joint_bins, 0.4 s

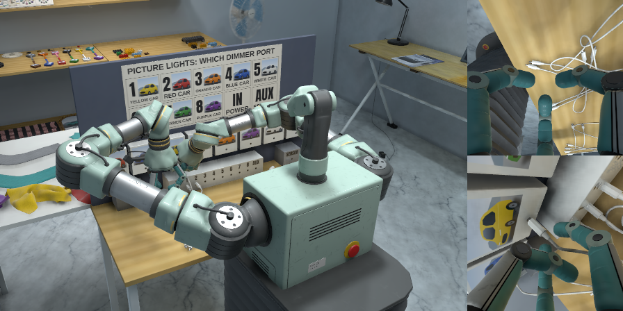R joints 99 8 -104 86 -143 74 78, 658 54 128, 66 15 -74, -75 20 -63, 31, tips 0 29 102, 18 10 147, -18 11 147. L joints 113 44 -98 113 -108 111 42, 437 203 188, 0 0 -100, 99 17 0, 28, tips 0 22 132, 19 -11 133, -19 -11 132. Torso joints 281. Base. Camera -667 623 924, 76 -45 -47, -51 -86 0

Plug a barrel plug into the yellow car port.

128 128 128 128 128 128 128 35 128 128 128 121 124 128 135 124 128 128 128 128 128 128 128 128 50 128 128 128 128 128 128 128 128 128 128 128 128 128
